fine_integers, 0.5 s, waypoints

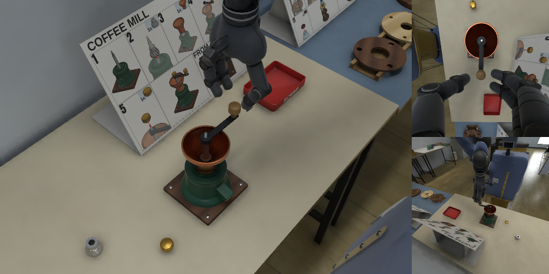R 506 -54 252, 0 0 -100, 100 0 0, 43, tips 0 -33 177, 15 32 178, -15 32 178. Camera 103 434 873, 45 -46 -77, -71 -70 0
50631,-5435,25174,-22200,-22228,6,4270,0,-3347,17660,1517,3157,17779,-1517,3188,17849

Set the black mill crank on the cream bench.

50633,-5622,24456,-22223,-22237,2,3697,0,-2947,17660,1517,2757,17779,-1517,2688,17749
